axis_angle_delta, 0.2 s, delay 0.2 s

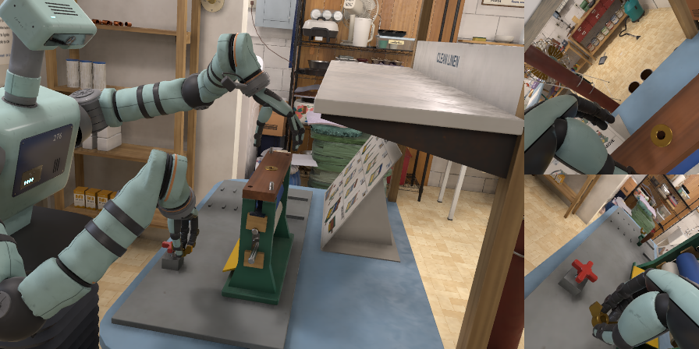R 499 -130 94, 0 0 -100, 15 99 0, 9, tips 12 27 104, 19 50 106, 4 47 105. L 639 43 279, 1 2 -100, -100 -6 -1, 68, tips 13 0 106, 18 -80 106, 3 -81 105. Base. Camera 745 -881 504, -13 94 -30, 98 16 8

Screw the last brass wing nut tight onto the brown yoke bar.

right position: 3.4 0.3 8.4; rotation: -0.01 0.11 -0.99 2.4; gripper: 0.0; thumb: 0.3 1.4 -0.4; index: -0.2 -1.0 -0.4; middle: 0.0 -0.4 -0.2
left position: -0.7 10.1 -1.6; rotation: -0.01 0.02 1.00 10.5; gripper: 5.8; thumb: -0.1 -0.4 -0.1; index: 0.0 0.5 -0.1; middle: 0.0 0.8 0.0
base: 0.0 0.0 0.0
